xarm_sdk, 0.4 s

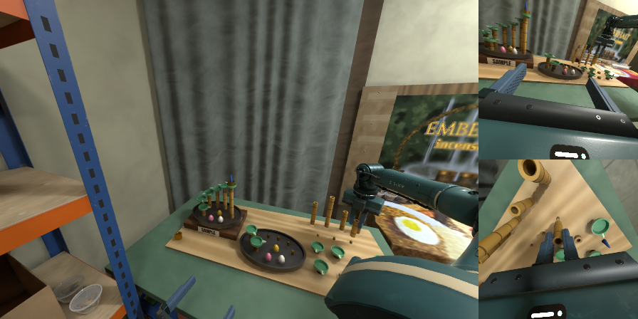R 226 -717 109, 0 0 -100, -100 -2 0, 17. L 344 -157 111, 33 -94 7, -94 -34 0, 110. Base. Head -38 18. Camera 103 -57 525, 75 -58 -31, -61 -79 0
right.set_servo_cartesian([226.4, -717.4, 108.7, -179.9, -0.3, -88.9])
right.set_gripper_position(129)
left.set_servo_cartesian([344.0, -156.5, 111.3, 2.7, -86.0, 106.9])
left.set_gripper_position(850)
base.move(0.0, 0.0, 0.0)
head.move(-37.9, 17.9)

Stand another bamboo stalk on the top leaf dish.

right.set_servo_cartesian([253.8, -684.4, 140.9, -179.9, -0.3, -91.3])
right.set_gripper_position(110)
left.set_servo_cartesian([344.0, -156.5, 111.2, 2.9, -86.0, 106.7])
